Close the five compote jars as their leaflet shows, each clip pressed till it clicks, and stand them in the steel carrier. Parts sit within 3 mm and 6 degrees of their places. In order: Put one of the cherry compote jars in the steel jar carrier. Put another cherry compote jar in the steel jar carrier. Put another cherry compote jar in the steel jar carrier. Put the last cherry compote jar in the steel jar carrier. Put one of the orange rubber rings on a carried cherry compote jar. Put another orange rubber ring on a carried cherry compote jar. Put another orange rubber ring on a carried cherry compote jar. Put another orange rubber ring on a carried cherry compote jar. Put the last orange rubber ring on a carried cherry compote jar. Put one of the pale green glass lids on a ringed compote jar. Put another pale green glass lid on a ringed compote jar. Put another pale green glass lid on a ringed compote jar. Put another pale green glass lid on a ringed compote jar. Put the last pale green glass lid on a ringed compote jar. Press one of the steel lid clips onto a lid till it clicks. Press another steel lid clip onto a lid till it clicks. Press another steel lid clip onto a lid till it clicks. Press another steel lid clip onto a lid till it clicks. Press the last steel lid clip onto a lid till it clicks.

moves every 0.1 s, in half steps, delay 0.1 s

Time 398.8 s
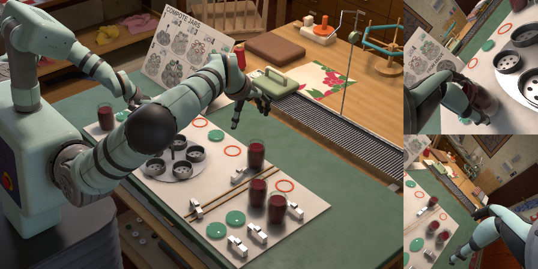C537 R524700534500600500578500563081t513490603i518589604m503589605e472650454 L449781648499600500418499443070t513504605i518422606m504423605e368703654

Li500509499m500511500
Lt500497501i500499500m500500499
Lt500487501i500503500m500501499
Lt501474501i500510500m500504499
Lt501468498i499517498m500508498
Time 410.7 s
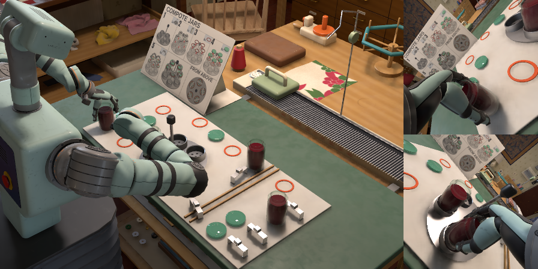C537 R457780599500600500572500569050t513508605i518570605m504570605e487743524 L409780659499600500423499436074t513504605i518418605m503417605e333692649

hold
hold
Rt501514498i500491499m500495499 L502502498t500495500i500506500m500506500
R500500498t500501500i501500500m500499500 Lt500489500i500512500m500512500
Rt500499500i500501500m500501500 Lt500489500i500512500m500512500
R500496498t500499500i500502500m500502500 Lt500489500i500512500m500512500
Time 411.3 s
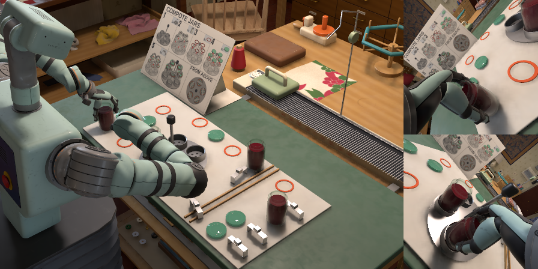C537 R457780599500600500572500569051t513507604i518571605m503571605e487743524 L409780659499600500423499436064t513499605i518423605m503423605e333693649

R500478500t500499500i499502500m500503500 Lt500494500i500501500m500505500
R500458500t500498500i500503500m500503500e511478513 Li500503500m500501500
R503440494t500492500i500508500m500508500 Lt501483499i500510499m500504499
R514430487t500490500i500509500m500511500 Lt502472496i499519498m500508499
R546442471500498500500m500507500 Lt502469494i499520497m500510498
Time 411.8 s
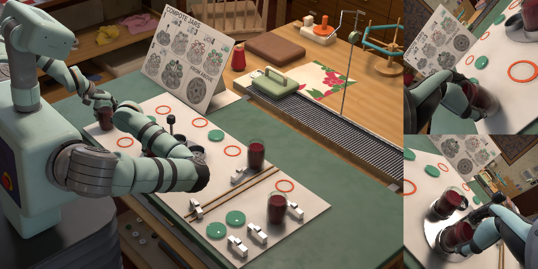C537 R457772598500600501572499569060t513503604i518576605m503575605e489739526 L409780659499600500424499436053t513494605i518429605m503429605e333693649

R578466455498496500500t500497500 L500500498t502469494i499521497m500511498
R592484450 L502492498
R596492453500498500500 L504482496500502500500m501511498
R599496461 L517468496500506500500t501469493i499521496
R600496471500498500500 L535460494500512500500
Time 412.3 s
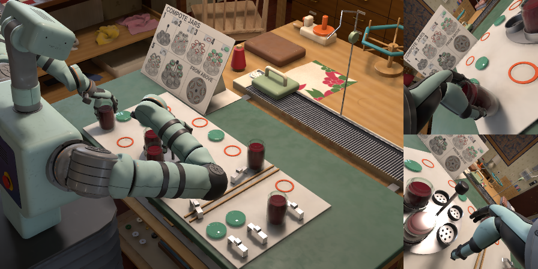C537 R478762588500600500571500571074t513495604i518583605m503582605e500734509 L409779659499600500423499436050t513493605i518430605m503430605e332692648

R603494484500496498500 L559460493500518500500
R605494496 L581468493500522500500
R604500510500498500500 L591476492502524500500e572494518
R598504525500498500500 L590482490502522498500
R592500541502498498500 L586486484500522498500
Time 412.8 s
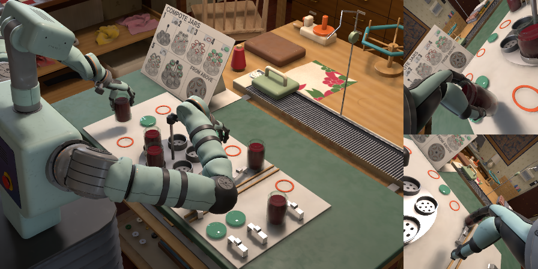C537 R506761586500600500569500573074t513495604i518583605m503582605e505730496 L427770657498600500413499450050t512493605i518430605m503430605e344690651

R587496550502498498500 L585490476500524500500t502470494i499520497
R586500554500496498500 L585486463500524498500
R587508552 L582484453500522498500t502471495
R570516542502498498500 L577484444500522500500
R547522532 L573484440500522500500e574492490
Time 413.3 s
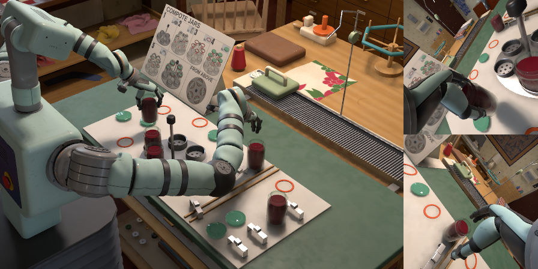C537 R532761599500600499567501575074t513495604i518583605m503582605e503726509 L451766650499600500404499471050t512493605i518430605m503430605e364690653

R522524519 L568488433500522498500e568492488
R505520509 L562494433500522498500
R498512502 L553504446500518498500t503469494
L541514462500514498500
R496502500 L521520478500510500500
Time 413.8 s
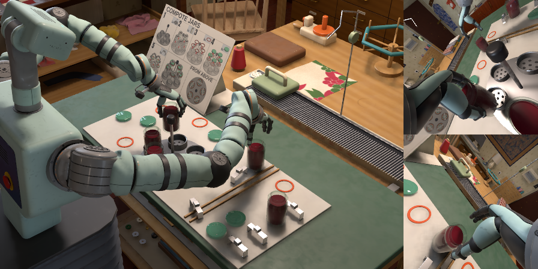C537 R539766604500600500566500575074t513495604i518583605m503582605e501726516 L470765633499600500400499491050t512493605i518431605m503430605e383690650

L507520491500506500500
R496500500 L500512498
hold
hold
hold
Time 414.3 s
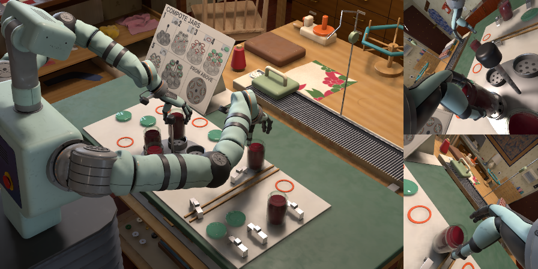C537 R539766604501600500566500575074t513495604i518583605m503582605e501727516 L473769631499600500400499496050t513493605i518431605m503430605e387693649

hold
hold
hold
R496500500
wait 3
R496530500 L498512500
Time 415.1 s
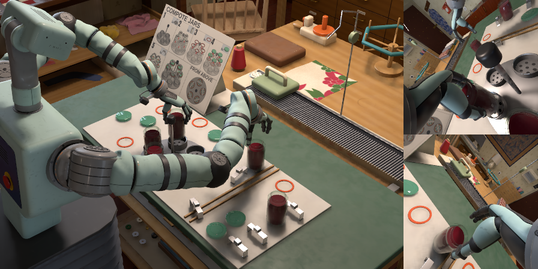C537 R538766604500600500566500575074t513495604i518583605m503582605e500727516 L473769631499600500400499496050t513493605i518431605m503430605e387693649

R494558499 L498526500
R496560500 L498532498
R496550498 L500530496
R496534496 L500526498
R498522496 L498520498
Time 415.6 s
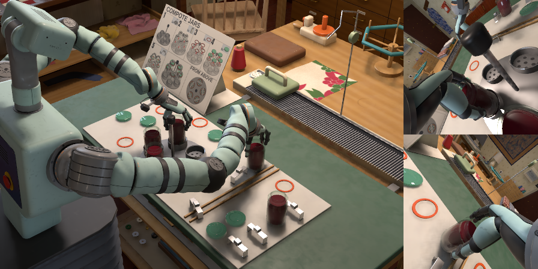C537 R538779604500600500566500575074t513495604i518583605m503582605e498732517 L473776631499600500400499496050t513493605i518431605m503430605e388698649

R498512498 L498514498
L500510498
hold
hold
hold
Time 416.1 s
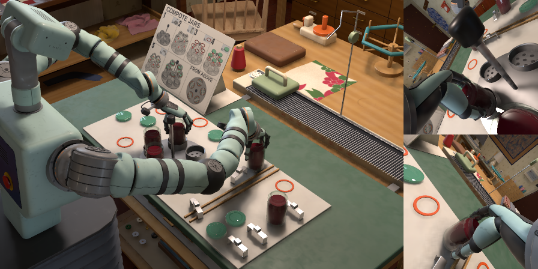C537 R538781604500600500566500575074t513495604i518583605m503582605e497733517 L473779631499600500400499496050t513493605i518431605m503430605e389701649

R500502500t500506500i500494500m500494500 L498502502t501484498i500510499m500505499
Rt500511500i500489500m500489500 L498500502t499500500i500501500m500501500
R500502500t499512500i500488500m500488500 Lt500501500i500499500m500499500
Rt499511500i500488500m500488500 L498496500t500501500i499498500m500498500
Rt499500500i500499500m500499500 L496482498t500501500i499498500m500497500
Rt501511500i500495500m500498500 L494462497t500502500i500498500m500497500
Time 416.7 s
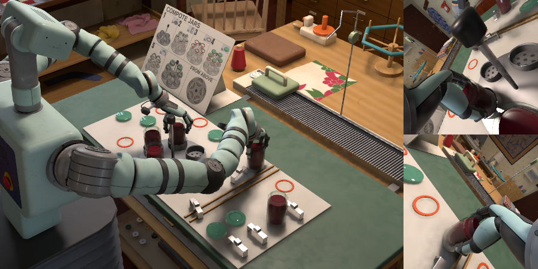C537 R538781604500600500566500575052t513505605i518570605m503571606e497733517 L473778631499600500400499496055t514496605i518428605m503429605e388700649

Rt502523498i500488499m500495499 L494440499498498500500t499507500i500492500m500492500e488450501
Rt502531494i499482497m500491498 L489432509494494499500t499509500i500489500m500490500
L467460528488486499500
R498500500t502531493i499479496m500488497 L442498548480480498500t500503500i500497500
R498492502 L432526553476476497500
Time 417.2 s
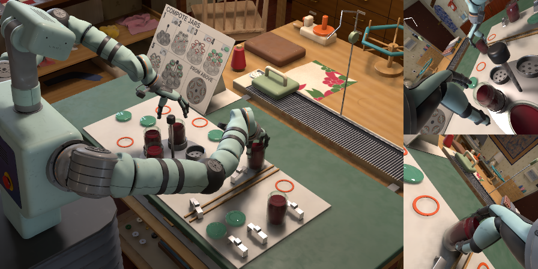C537 R538781604500600500566500575050t513508605i517570605m503571605e497733517 L468765636501600494401500488075t512505605i518416605m503418605e382691650

R498480502m501488498 L429540542478474495500t500499500
R492460499 L426548528478474495500
R480446496 L420550515479476494500
R457440491 L415548500479476492500
R433446486t501530494i500480497 L415546488479476492500
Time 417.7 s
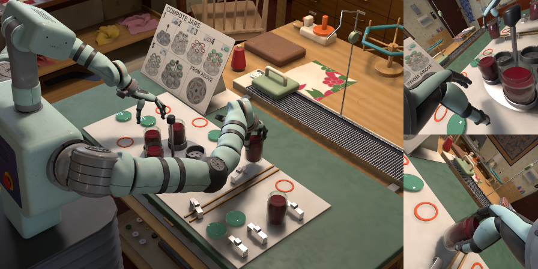C537 R535772604501600500566499575050t513508605i517570605m503571605e499731516 L448776644510596474406500465074t513504605i518417606m503417605e361697654

R419462483e513498471 L429536486483480494500
R413478482e508502479 L449526490489486495500
R407494483e500510486 L471518493493490495500
R401504483t501529494i499481497m500489498 L482512496494494497500
R399510482 L490508497
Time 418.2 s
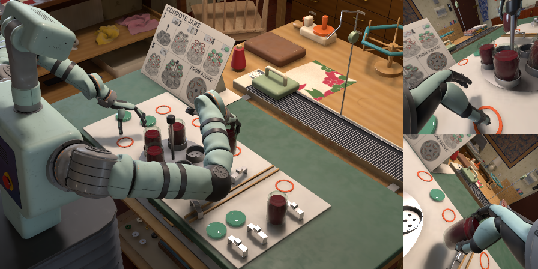C537 R512765600501600501566499575050t513508605i518570605m504571605e501732509 L433784642520591464413499451074t513504605i518417606m503417605e343706653

R401510483
R405512483
R409516484
R425514485
R443508489
